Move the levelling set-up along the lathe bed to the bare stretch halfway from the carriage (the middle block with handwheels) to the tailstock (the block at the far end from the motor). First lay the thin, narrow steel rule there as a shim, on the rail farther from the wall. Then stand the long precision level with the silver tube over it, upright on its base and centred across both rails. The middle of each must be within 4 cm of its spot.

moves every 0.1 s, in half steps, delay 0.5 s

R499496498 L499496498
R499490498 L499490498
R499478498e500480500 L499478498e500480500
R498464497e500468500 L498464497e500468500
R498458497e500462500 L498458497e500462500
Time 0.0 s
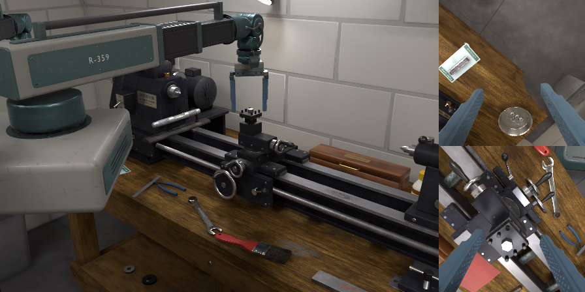C522 R521598558499600500400499499080e504535538 L332597620500600499400500498080e333535596

R499466498e500470500 L499466498e500470500
R499482498e501486502 L499482498e501486502
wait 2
R480498504502504499460
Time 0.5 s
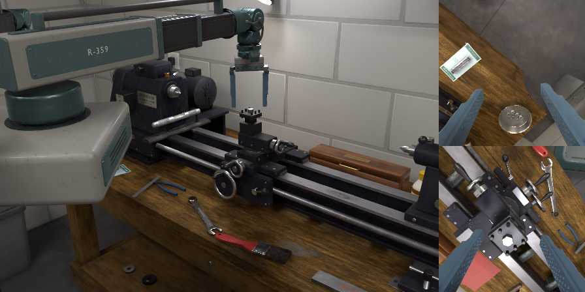C522 R521592558499600500400499499080e504529538 L332592620500600499400500498080e333529596

R458496512503506498460
R437496522508508498460
R422496528510512497500
R410496532510514497466
R406494532511516499500
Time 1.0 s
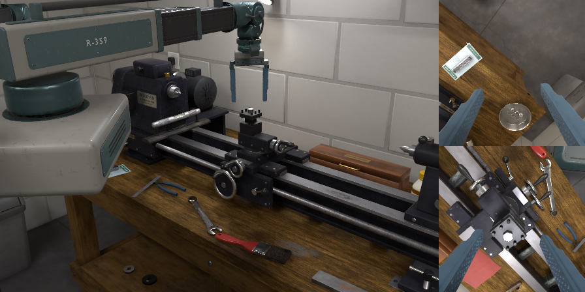C522 R519590558499600501400499500080e503527538 L332590620500600499400500498080e333527596

R402494534511516499500
R402494534511516499500
R404494533512516498500
R402492534512516498500
R402492534512516498500
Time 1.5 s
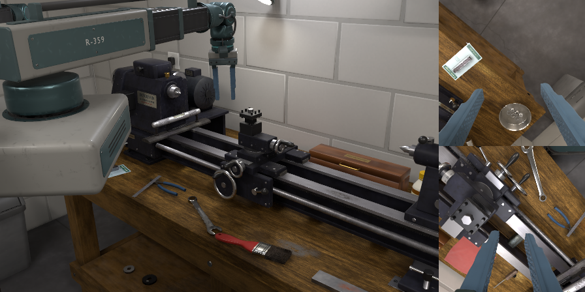C522 R498590567502600508401501512030e482527540 L332590620500600499400500498080e333527596

R402492534511516499500
R404492533511516499500
R404492533512516498500
R406490532511516496500
R404490533512516498500
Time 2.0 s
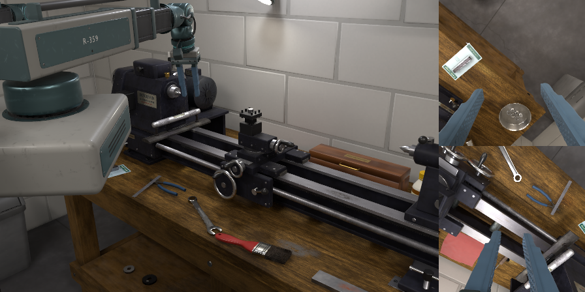C522 R471589577507598518404502527030e457527542 L332590620500600499400500498080e333527596

R411490529511516499500
R421490523509514500500
R439492518508510498500
R457494513506508499500
R476496506
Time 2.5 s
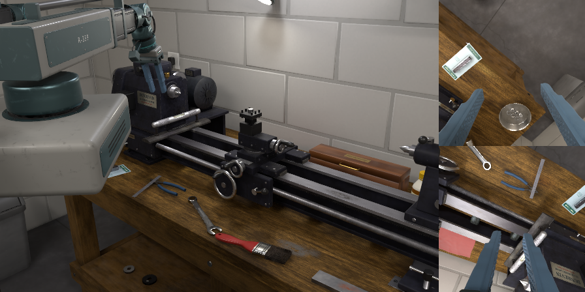C522 R445587586514596525409502542030e433527545 L332590620500600499400500498080e333527596

hold
hold
hold
L499498498
R501504497 L499504498
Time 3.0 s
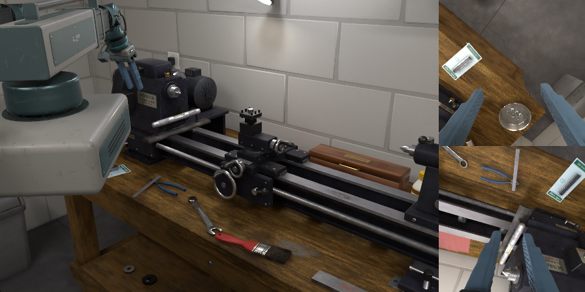C522 R430586592518594529414500551030e419527547 L332590620500600499400500498080e333527596

R501512497e501514502 L501510497e500514500
R499518498e501522502 L501518497e500522500
R499526498e501530502 L501526497e501530502
R501534497e501536502 L499534498e501536502
R501540497e502542503 L499540498e499542503
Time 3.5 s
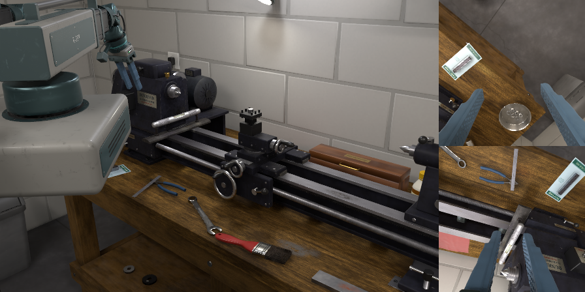C522 R430587591518594530414500551030e419527547 L332590620500600499400500498080e333527596

R499546498e503544505 L499546498e501544502
R499552498e502544508 L501552497e500544500
R501552497e504544507 L501552497e501544502
R501552497e503544505 L501552497e501544502
R499552498e502544503 L499554498e501544502
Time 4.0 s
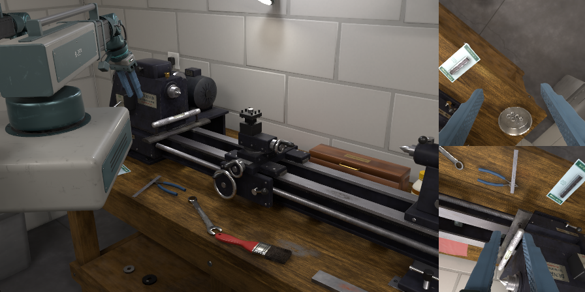C522 R430595591518594530414500551030e419536547 L332599620500600499400500498080e333536596

R499550498e500544504 L499552498e499544503
R501550497e501544502 L499552498e501544502
R501552497e502544503 L501554497e501544502
R499552498e502544503 L501554497e501544502
R499552498e500544504 L502556499e501544502
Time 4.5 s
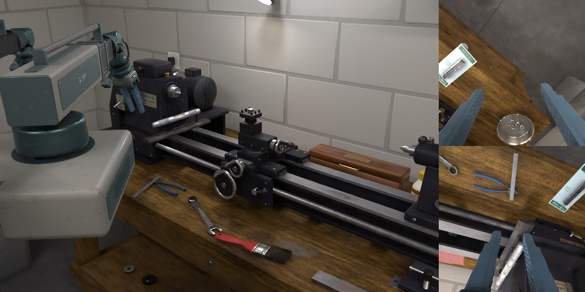C522 R430608592517594528414500551030e419549548 L332612620500600499400500498080e333549596

R499550498e500544500 L500552500e501544502
R501550497e501544502 L499552498e500544500
R501550497e501544502 L499552498e500544500
R501552497e501544502 L501554497e500544500
R499552498e500544504 L501554497e500544500
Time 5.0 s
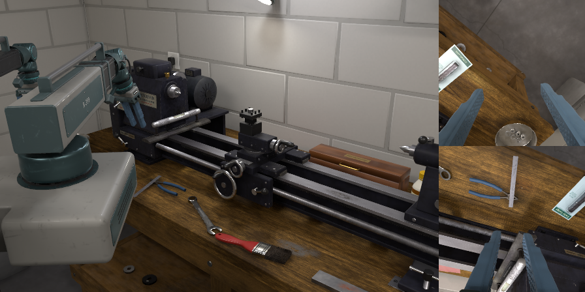C522 R430621592517594528414500551030e419561548 L332624620500600499400500498080e333561596

R499552498e499544503 L501554497e500544500
R499550498e501544502 L499552498e500544500
R501550497e501544502 L499552498e500544500
R501550497e501544502 L499552498e500544500
R499552498e502544503 L501554497e500544500
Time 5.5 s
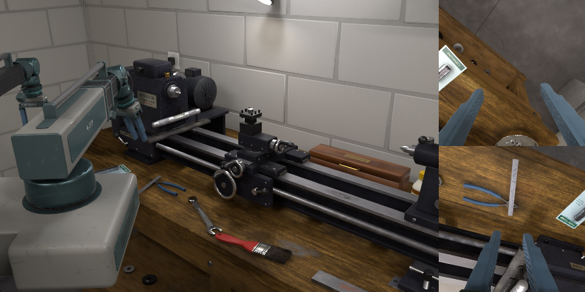C522 R430633591517594528414500551030e419574548 L332637620500600499400500498080e333574596

R499552498e500544504 L501554497e500544500
R499552498e502544503 L500554500e501544502
R501550497e501544502 L500554500e501544502
R501552497e502544503 L501554497e500544500
R500550500e502544503 L501552497e500544500
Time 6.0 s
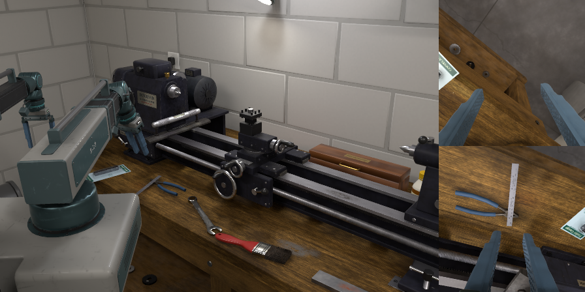C522 R430646591517594528414500551030e419586548 L332649620500600499400500498080e333586596

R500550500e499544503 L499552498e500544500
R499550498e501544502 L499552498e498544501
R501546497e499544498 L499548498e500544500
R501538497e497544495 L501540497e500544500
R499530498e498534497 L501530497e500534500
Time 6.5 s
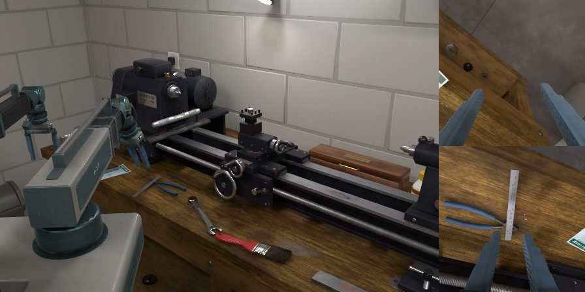C522 R430658591517594528414500551030e419599548 L332662620500600499400500498080e333599596

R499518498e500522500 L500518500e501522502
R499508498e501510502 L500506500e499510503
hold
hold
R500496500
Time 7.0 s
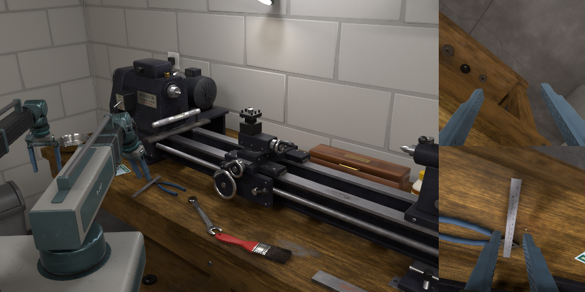C522 R430669591518594530414500551030e419610547 L332673620500600499400500498080e333610596

R497496502500506500500
R494496506500512500500
R490496510500516500500
R486496512500522500500
R482496512500526500500
R482496512500526500500
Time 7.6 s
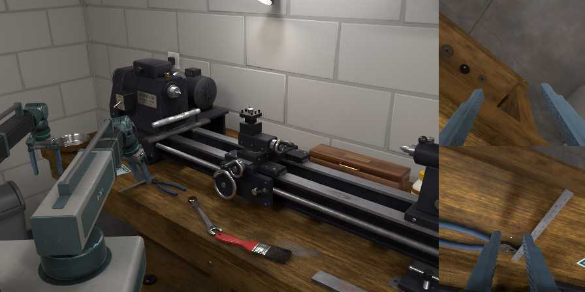C522 R430671592518594529415500552030e418612548 L332675620500600499400500498080e333612596

R484496511501526502500
R484496511501524502500
R486496508500518500500
R491496505500512500500
R496496500
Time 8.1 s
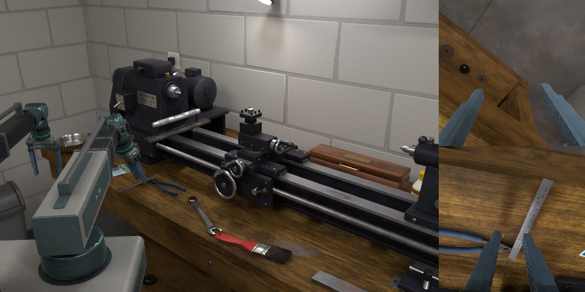C522 R426671595524594525427500569030e412612554 L332675620500600499400500498080e333612596

hold
hold
hold
R499502498 L501500497
R499512498e499516503 L501512497e500516500
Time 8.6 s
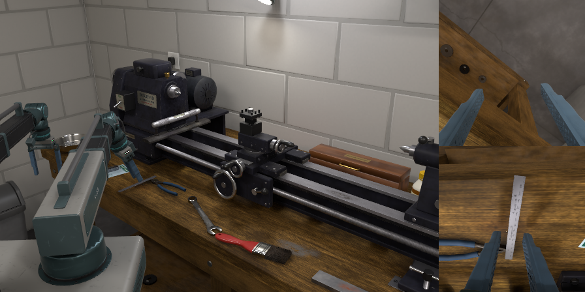C522 R423671598527594521438500579030e408612558 L332675620500600499400500498080e333612596

R502522499e499526503 L499522498e500526500
R502524499e501526502 L500522500e498526501
Re499516503 L499512498e500516500
R499500498 L501500497e500504500
hold
hold
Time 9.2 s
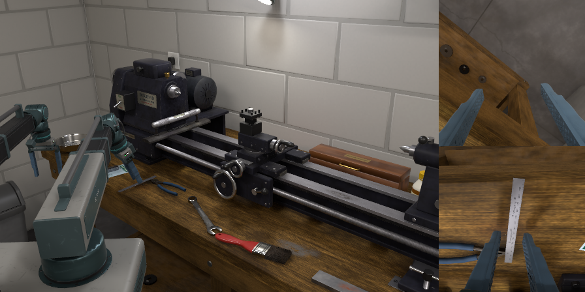C522 R423674597527594521438500578030e408615558 L332678620500600499400500498080e333615596

hold
R501496497500500500493
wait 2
R500496500500500500504
R500496500500500500504
R499496498500500500493
hold
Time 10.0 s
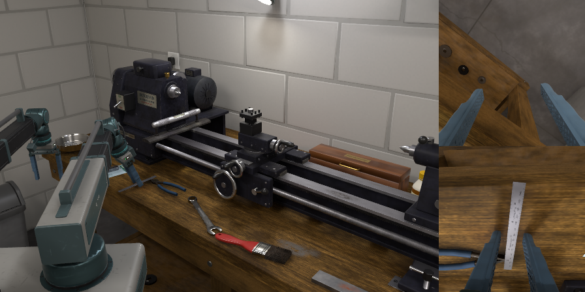C522 R423676597527594521438500578030e408617558 L332680620500600499400500498080e333617596

hold
R502496499500500500504
R502496499500500500494
hold
R499496498500500500494
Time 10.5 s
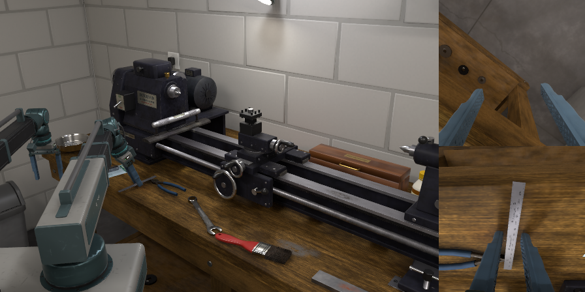C522 R423676598527594521438500578023e408617558 L332680620500600499400500498080e333617596

R499496498500500500504
hold
R499496498501500502504
hold
hold
hold
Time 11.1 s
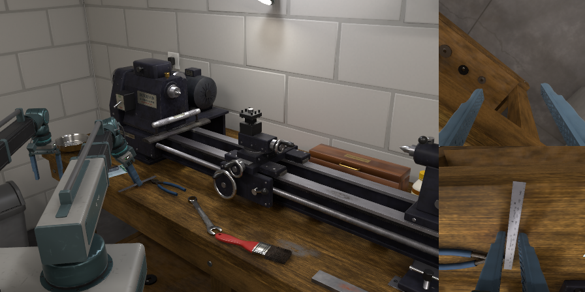C522 R423676598527594521438500578014e408617559 L332680620500600499400500498080e333617596

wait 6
R504494495503500496500
R509490491505500493500
R509488491505500493500
R509490491506500494500
R504492495
hold
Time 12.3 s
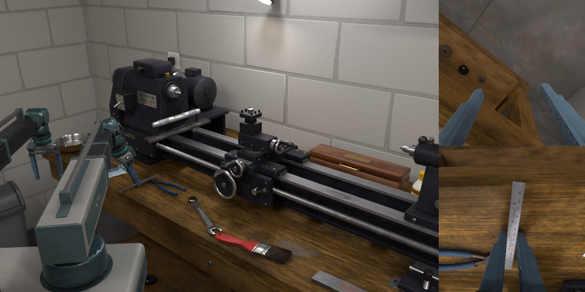C522 R423675597528594522438500578013e408617558 L332680620500600499400500498080e333617596

hold
R501496497
hold
R501490497 L499490498
R501480497e498486501 L499482498e498486501
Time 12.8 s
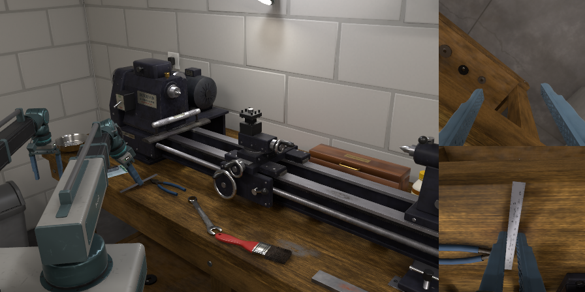C522 R425674596531591525438499578013e407617554 L332680620500600499400500498080e333617596

R501470497e498474501 L499470498e501474502
R499460498e497466504 L502460499e501466502
R500452500e497458502 L502452499e501458502
R500444500e495456498 L501444497e500456500
R501440497e494456497 L499440498e500456500
R501440497500500500500e494456497 L499440498e498456501
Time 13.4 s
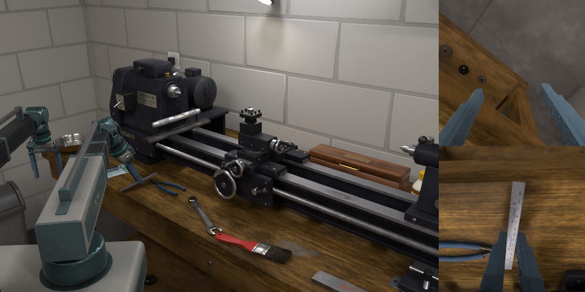C522 R425671596532591525438500578013e407613554 L332677620500600499400500498080e333613596

R499440498e495456498 L500438500e498456501
R499444498e498456501 L502440499e500456500
R501446497e501456502 L501440497e500456500
R502446499e502456503 L501440497e500456500
R502442499e498456501 L499438498e498456501
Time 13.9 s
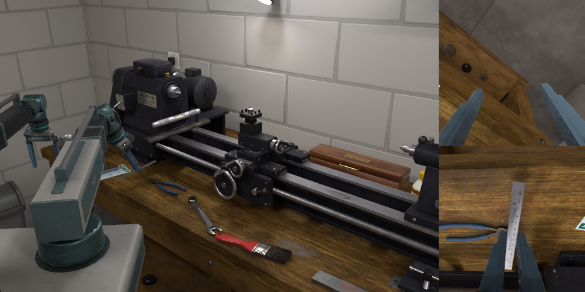C522 R425658596533591527438500579013e406601553 L332664620500600499400500498080e333601596

R501442497e498456501 L499438498e498456501
R499444498e498456501 L499440498e500456500
R499444498e499456503 L501438497e501456502
R501444497e498456501 L502438499e501456502
R501444497e498456501 L502438499e501456502
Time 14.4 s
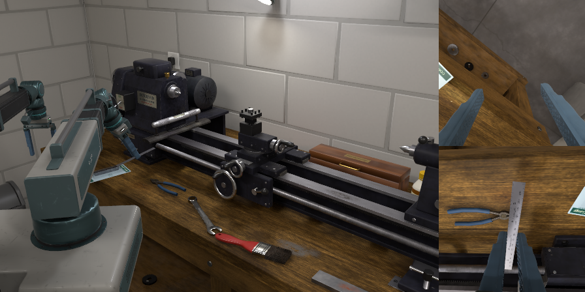C522 R425646596533590527438500579013e406589553 L332652620500600499400500498080e333589596

R502446499e499456503 L499440498e498456501
R500444500e499456503 L499440498e498456501
R499444498e498456501 L501440497e500456500
R501448497e501456502 L501444497e500456500
R501456497e506456506 L501452497e500456500
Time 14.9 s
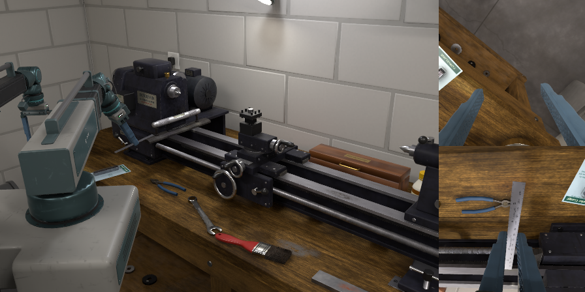C522 R425633596533590527438500579013e406576553 L332639620500600499400500498080e333576596

R501468497e504468507 L499464498e499468503
R499484498e500486504 L499482498e499486503
hold
hold
hold
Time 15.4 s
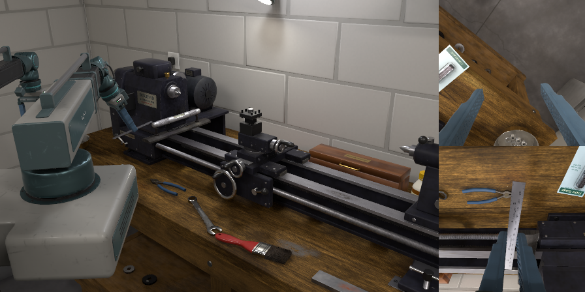C522 R425622596533591526438500578013e406566554 L332628620500600499400500498080e333566596

R501496497
hold
R508496493500502500500
R519496485498506501500
R536498473499510503500
R550498463499512503500
R564498451499516503500
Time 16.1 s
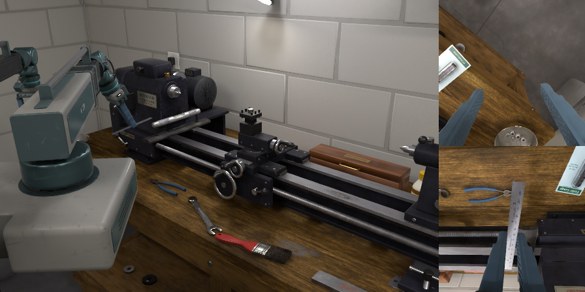C522 R425620596532591526438500578013e407562554 L332625620500600499400500498080e333562596

R575498442499520503500
R583498435498522501500
R584498433498522501500
R584498433499522503500
R581498432499524503500
